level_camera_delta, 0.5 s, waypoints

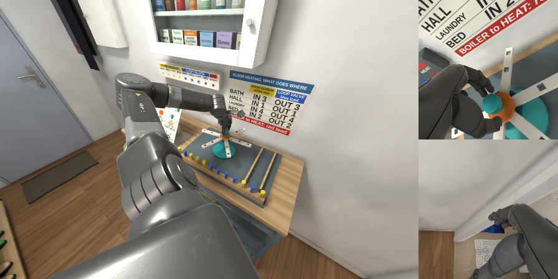R 573 28 -11, -1 100 0, 90 1 43, 96, tips 15 -12 123, 21 106 124, 4 106 125, -13 107 122, -28 104 102. L 90 464 617, 0 100 -1, -42 -1 -91, 42, tips 15 -18 124, 24 -75 125, 7 -75 126, -10 -40 66, -22 -39 60. Base. Head 65 40. Camera 637, 0 65 76, 100 0 0

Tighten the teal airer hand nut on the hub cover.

R500500500500500499500 L501500501501371500498t500497500i500502500m500503500r500500500l501500500 B500499500 E498500
